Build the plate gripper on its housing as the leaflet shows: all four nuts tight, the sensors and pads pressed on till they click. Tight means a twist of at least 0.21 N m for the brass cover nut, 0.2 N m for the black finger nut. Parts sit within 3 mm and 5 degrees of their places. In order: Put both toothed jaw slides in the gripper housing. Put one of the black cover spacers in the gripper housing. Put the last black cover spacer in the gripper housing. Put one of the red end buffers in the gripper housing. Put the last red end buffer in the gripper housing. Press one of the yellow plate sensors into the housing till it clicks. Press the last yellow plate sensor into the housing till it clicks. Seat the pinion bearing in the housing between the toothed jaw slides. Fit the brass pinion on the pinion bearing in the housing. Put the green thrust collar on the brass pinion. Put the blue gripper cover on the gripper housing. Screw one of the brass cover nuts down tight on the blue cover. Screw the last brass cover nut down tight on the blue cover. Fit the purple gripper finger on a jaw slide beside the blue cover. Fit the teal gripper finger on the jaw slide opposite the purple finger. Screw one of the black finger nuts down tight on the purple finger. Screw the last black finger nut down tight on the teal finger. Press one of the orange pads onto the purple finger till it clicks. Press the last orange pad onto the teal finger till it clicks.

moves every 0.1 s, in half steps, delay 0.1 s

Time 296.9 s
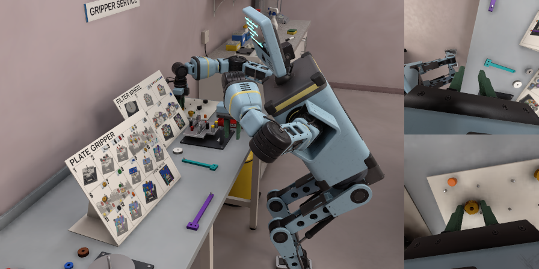C526 R469705741499600500527500596035e544653760 L526669581501600500406501535032e548637511

hold
R500498500
R500486500
R500468500e497478496
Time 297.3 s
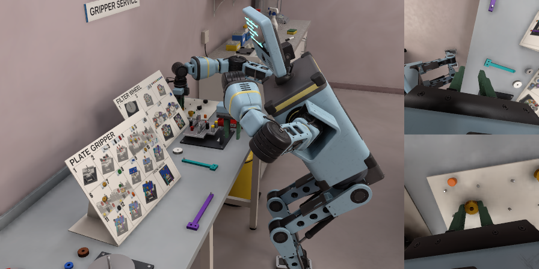C526 R470705741499600500527500596029e544653760 L526669581501600500406501535032e548637511

R500448500
R500432500
R500414498
R501404494500500498500
